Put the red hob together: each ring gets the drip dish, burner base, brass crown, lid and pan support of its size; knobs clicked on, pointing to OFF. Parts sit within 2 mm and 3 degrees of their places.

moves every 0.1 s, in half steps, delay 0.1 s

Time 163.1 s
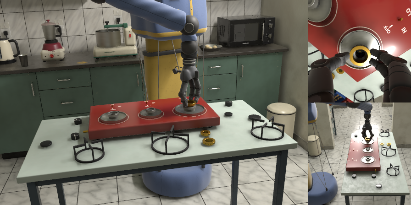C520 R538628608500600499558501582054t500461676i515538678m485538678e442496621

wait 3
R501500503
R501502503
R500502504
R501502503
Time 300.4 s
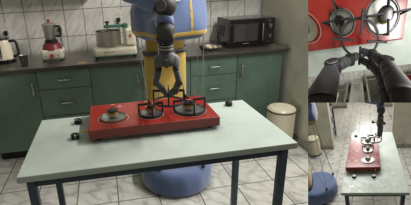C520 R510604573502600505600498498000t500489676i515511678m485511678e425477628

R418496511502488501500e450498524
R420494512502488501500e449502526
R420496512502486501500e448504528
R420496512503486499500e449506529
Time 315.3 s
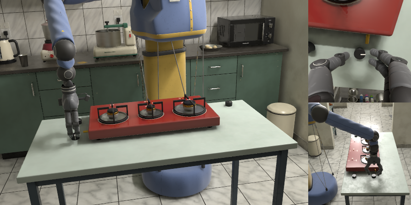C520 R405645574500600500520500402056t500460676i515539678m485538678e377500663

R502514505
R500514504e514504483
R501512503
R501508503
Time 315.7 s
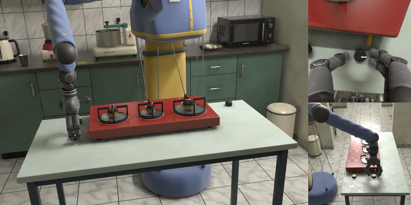C520 R405648574500600500520500402056t500460676i515539678m485538678e378501662

hold
hold
R501496503
hold
Rt500504500i500496500m500497500
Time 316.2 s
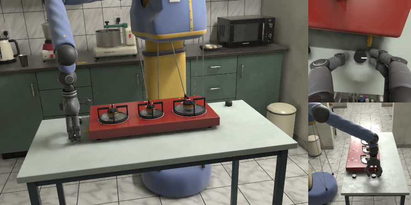C520 R405650574500600500520500402056t500460676i515539678m485538678e378501662

Rt500511500i500488500m500489500
Rt500511500i500488500
Rt500511500i500488500m500489500
Rt500511500i500489500m500489500
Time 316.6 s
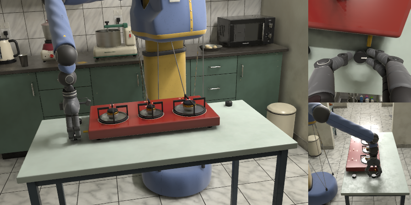C520 R405650574500600500520500402039t500469676i515529678m485530678e378501661

Rt500506500i500495500m500490500
Rt500501500i500499500m500499500
Rt500511496i500493497m500493497
Rt500521491i500485494m500485494
Rt500528488i500480492m500479492
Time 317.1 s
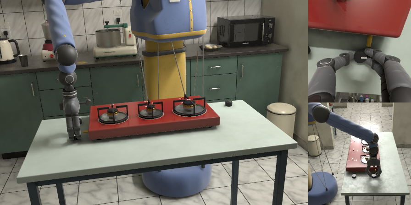C520 R405650574500600500520500402029t500473677i515523678m485526678e378501662

Rm500479492
Ri500480493m500478492
hold
hold
R503490504
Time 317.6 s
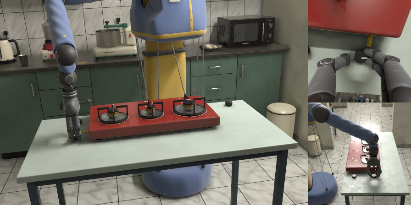C520 R405650574500600500520500402025t500476676i515522678m485526678e378501662

R503484504
R501474503
R501464503
R501452503
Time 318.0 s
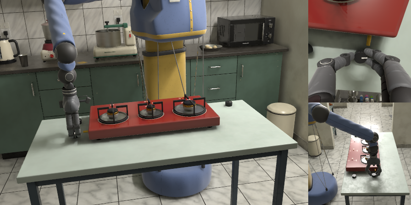C520 R405647574500600500520500402025t500476676i515522678m485526678e377501662

R501444503
R502432501
R501426503502502501500
R502420505
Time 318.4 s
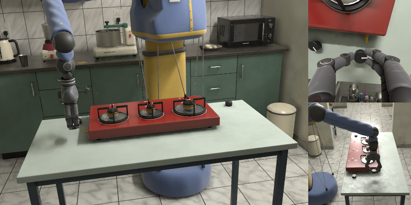C520 R405634574500600500520500402025t500476676i515522678m485526678e374498666

R508420511500504500500
R520428530500504500500
R532446550502504501500e482490524
R540470564502504501500e483494522
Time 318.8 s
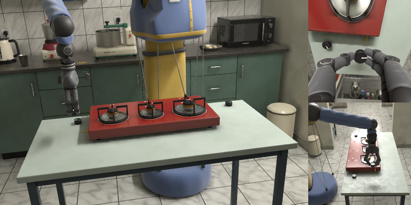C520 R407619578500600499518499402025t500476676i515522678m485526678e369495673

R544488568503504499500
R544498573503506499500
R543498575
R542498576500504500500
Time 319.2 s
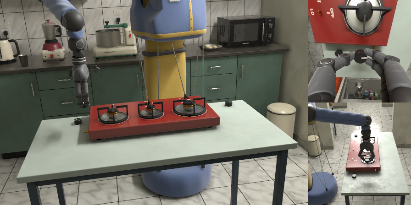C520 R417617592499600500514500401025t500476676i515522678m485526678e365495679

R542496576501504498500
R543494575501504498500
R544496573501504498500
R542498572503504499500
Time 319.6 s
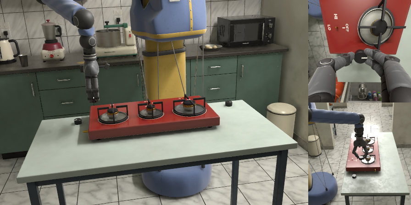C520 R426617608499600499511499401025t500476676i515522678m485526678e361496686

R541498571503504499500
R545498571
R547500572500502500500
R542512565
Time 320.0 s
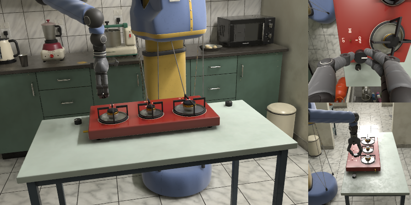C520 R434617620499600500509500400025t500476676i515521678m485526678e359497689

R533526555
R519536536
R508542518
R503538506501500498500
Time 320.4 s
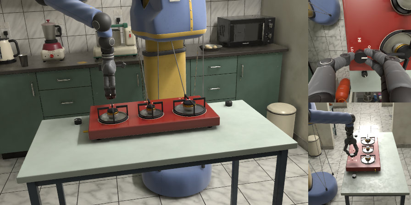C520 R441624631499600500508500400025t500476676i515521678m485526678e359498688

R501530503
R501516503
R502508505
hold
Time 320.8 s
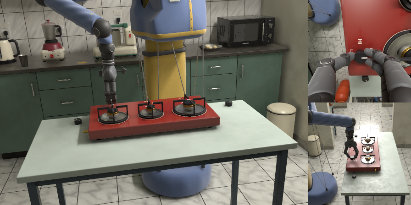C520 R441630631499600500508500400025t500476676i515521678m485526678e360499686

hold
hold
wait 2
R502498501
Rt500525490i500481493m500477492
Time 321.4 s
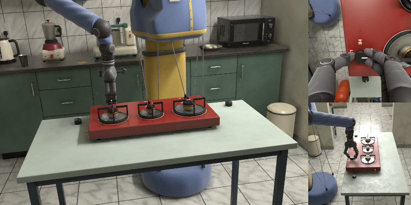C520 R441630632500600500508500400025t500476676i515521678m485526678e360499686

R503498502
R503500502500502500500
R503502504
R501502503
